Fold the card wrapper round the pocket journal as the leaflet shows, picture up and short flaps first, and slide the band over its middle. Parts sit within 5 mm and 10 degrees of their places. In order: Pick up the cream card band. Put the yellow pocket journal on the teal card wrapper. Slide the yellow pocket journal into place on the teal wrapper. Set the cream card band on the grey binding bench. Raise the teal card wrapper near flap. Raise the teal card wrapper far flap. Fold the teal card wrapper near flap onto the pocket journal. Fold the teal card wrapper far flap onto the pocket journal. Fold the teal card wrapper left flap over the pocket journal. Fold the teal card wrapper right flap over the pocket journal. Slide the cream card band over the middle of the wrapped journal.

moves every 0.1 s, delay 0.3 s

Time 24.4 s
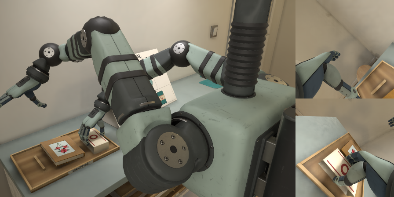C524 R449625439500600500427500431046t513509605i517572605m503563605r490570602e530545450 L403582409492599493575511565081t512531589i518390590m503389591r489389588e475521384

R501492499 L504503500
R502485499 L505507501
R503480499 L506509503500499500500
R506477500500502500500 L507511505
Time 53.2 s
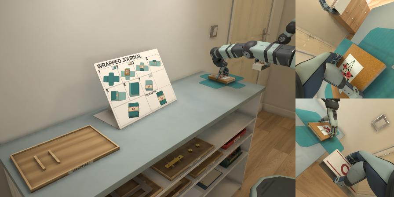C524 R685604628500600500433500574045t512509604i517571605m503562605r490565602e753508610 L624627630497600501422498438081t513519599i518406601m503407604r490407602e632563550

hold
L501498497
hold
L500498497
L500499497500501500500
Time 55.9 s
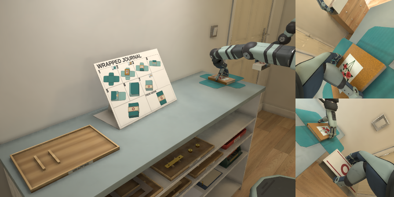C524 R685604628500600500433500574045t512509604i517571605m503562605r490565602e753508610 L623629630497600501421498438081t513519599i518406601m503407604r490407602e632564551

Lt499500499i500499499m500499499r500499499
Lt499501499
Lt498502498i500498498m500498498r500498498
Lt500505496i500494496m500493495r500495496
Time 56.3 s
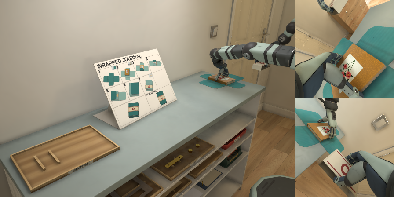C524 R685604628500600500433500574045t512509604i517571605m503562605r490565602e753508610 L624629630497600501421498438081t513521598i518403600m503405604r489405601e632564551

Lt500507494i500491494m500490492r500491493
Li500492494m500491493r500489492
Lt500502498i500496497
Lr500496497
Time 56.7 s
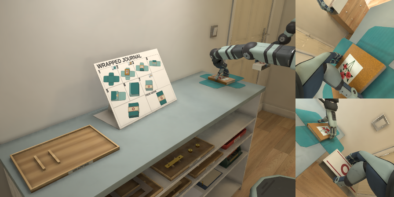C524 R685603628500600500433500574045t512509604i517571605m503562605r490565602e753508610 L624629630497600501421498438081t512525595i518400597m503401600r489402598e632564551

hold
hold
L501497497
L500494497
L498489496501500499500
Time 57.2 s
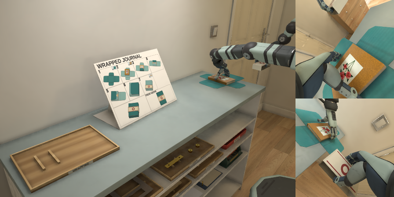C524 R685604628500600500433500574045t512509604i517571605m503562605r490565602e753508610 L624629630497600501421498438081t512528592i518394593m503393594r489393591e632564550

L495488494501500498500
L488491490503500496500
L482495487505499493500
L479498486505499492500
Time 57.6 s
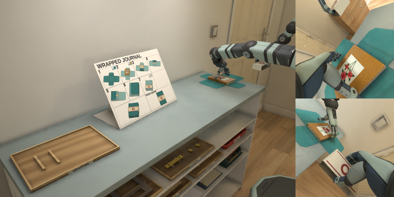C524 R685604628500600500433500574045t512509604i517571605m503562605r490565602e753508610 L623626629498600501421499438081t512528592i518394593m503393594r489393591e631563550

L478498486505499492500
L480498486505499492500
L484498488504499494500
L490499490502500496500
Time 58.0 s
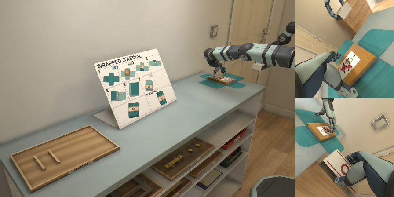C524 R685603628500600500433500574045t512509604i517571605m503562605r490565602e753508610 L615624625507599508422510438081t512528592i518394593m503393594r489393591e626565546

L495499492501500497500
L499499495
hold
hold
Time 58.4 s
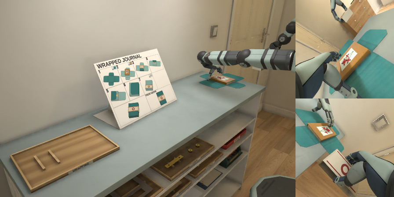C524 R685603628500600500433500574045t512509604i517571605m503562605r490565602e753508610 L609624621515598512424520438081t512528592i518394593m503393594r489393591e624572544

hold
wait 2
L503498498
hold
L503498497
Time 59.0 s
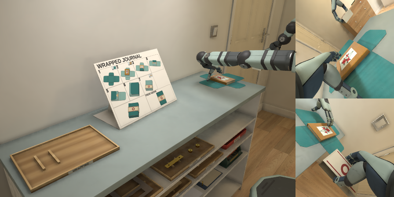C524 R685603628500600500433500574045t512509604i517571605m503562605r490565602e753508610 L608624621516598513424520438081t512528592i518394593m503393594r489393591e625574544

hold
hold
Lt500498501i499502501m500502501r500502502
L502500498t501495504i499506504m500505504r500506504
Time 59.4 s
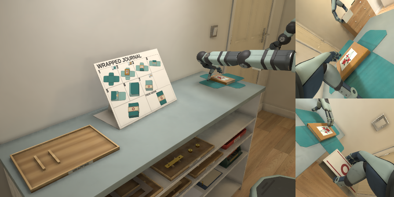C524 R685604628500600500433500574045t512509604i517571605m503562605r490565602e753508610 L609623621516598513424520438081t512528592i518394593m503393594r489393591e624573544

L502501498501499500500t500491506i500509506m500509506r500509506
L503501498t500490507i500510507m500510507r500511507
L502501497t500492505i500511507m500511507r500511507
Lt500494503i500511506m500511505r500511505
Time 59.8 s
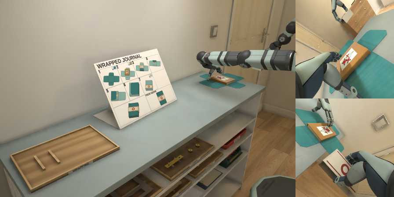C524 R685604628500600500433500574045t512509604i517571605m503562605r490565602e753508610 L609624621516598513425521438081t513524596i517399597m503398598r489398595e624573543

L502501498t500495502i500506503m500505503r500505503
Lt500495503i500505502m500505501r500505501
Lt500494503i500503501m500504500
Lt500497502r500503500
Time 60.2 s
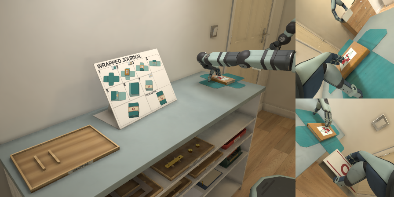C524 R685603628500600500433500574045t512509604i517571605m503562605r490565602e753508610 L609625621516598514425521437081t512515601i518410604m503410605r489410602e624573543

Lt500496501
Li500503501m500501500
Lt500498501i500501500
hold
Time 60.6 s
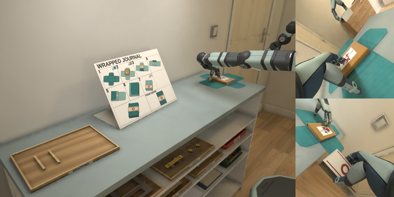C524 R685603628500600500433500574045t512509604i517571605m503562605r490565602e753508610 L609625622516598514425521437081t512509604i518414605m504414605r490414602e625574544

hold
L502499497i500499500
L502500498i500499500
L502501498
L502502497e499500499
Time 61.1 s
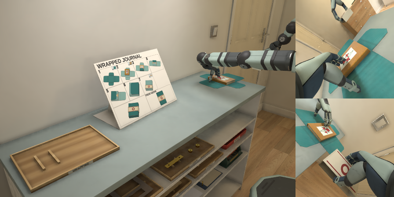C524 R685603628500600500433500574045t512509604i517571605m503562605r490565602e753508610 L609625622516598514425521437080t512507604i518415605m504415605r490414602e625574544

L502503496
L501502496
L501501497
hold
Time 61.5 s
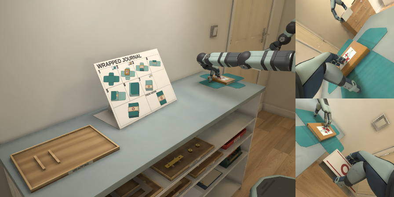C524 R685604628500600500433500574045t512509604i517571605m503562605r490565602e753508610 L609626622516598514425521437080t512507604i518415605m504415605r490414602e625575544

hold
hold
L502499497
hold
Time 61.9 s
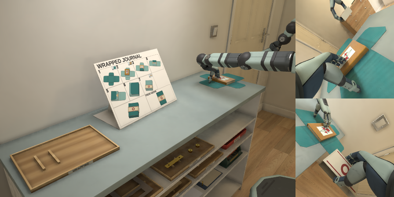C524 R685603628500600500433500574045t512509604i517571605m503562605r490565602e753508610 L608627622516598514425521437080t512507604i518415605m504415605r490414602e626576545

hold
L502499497
L502500497
L503502497
L503503498
L503504498
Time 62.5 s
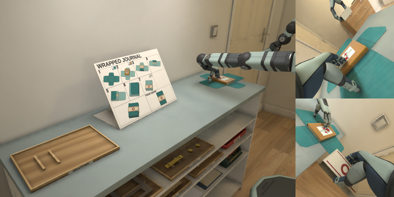C524 R685604628500600500433500574045t512509604i517571605m503562605r490565602e753508610 L608627622516598513425521437080t512507604i518415605m504415605r490414602e626576545

hold
L502503497m500499500
hold
L502504497
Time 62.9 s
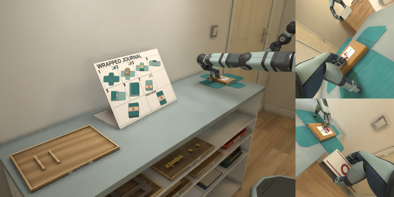C524 R685603628500600500433500574045t512509604i517571605m503562605r490565602e753508610 L609627622515598514425521437080t512508604i518415605m504415605r490414602e627577546

Lm499500501
L503503497t500499500
hold
hold
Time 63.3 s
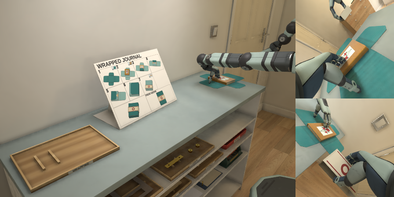C524 R685603628500600500433500574045t512509604i517571605m503562605r490565602e753508610 L609627622515598514425520437081t513507604i518414605m504414605r490414602e628577546

Lt501498501
hold
hold
L503504497
